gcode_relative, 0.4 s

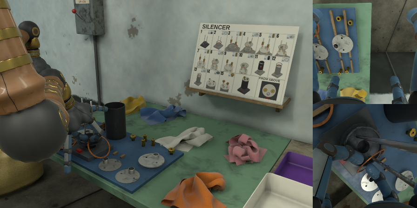R 505 -19 75, 45 2 -89, 25 -96 11, 14, tips 0 -17 163, 145 0 158, 0 17 163, -146 0 157. L 517 331 169, 0 0 -100, -70 72 0, 195, tips 0 110 179, 110 0 179, 0 -110 179, -110 0 179. Base. Camera -64 -776 540, 74 58 -33, 61 -79 0

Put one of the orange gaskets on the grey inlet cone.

T1 G91 G1 X0.0 Y0.0 Z0.0 A0.0 B0.0 C0.0 S0.0
T1 M100 (thumb) 0.0 6.3 0.0
T1 M100 (index) 0.9 -0.8 -1.0
T1 M100 (middle) 0.0 -5.7 0.2
